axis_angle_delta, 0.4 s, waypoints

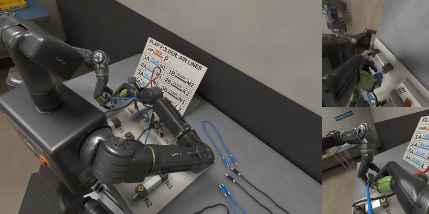R 308 101 177, -60 56 -57, 69 73 0, 0, tips 14 40 125, 17 50 125, 6 45 63, -10 43 56, -22 42 51. L 316 128 115, 18 -65 -74, 95 -9 31, 15, tips 15 -26 124, 16 -67 125, 6 -43 74, -10 -41 65, -21 -39 59. Base. Camera -120 -462 826, 58 40 -71, 61 -79 6

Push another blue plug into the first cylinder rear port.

right position: 0.0 0.0 0.0; thumb: 0.5 3.3 -1.8; index: 0.7 -3.2 -1.9; middle: 0.0 0.0 0.0; ring: 0.0 0.0 0.0; little: 0.1 -0.1 0.1
left position: 0.0 -0.3 -0.4; rotation: -0.51 0.77 -0.39 0.1; gripper: 1.4; thumb: -0.1 -0.1 0.1; index: -0.1 0.0 0.0; ring: 0.0 0.0 0.1; little: 0.0 0.0 0.0
base: 0.0 0.0 0.0
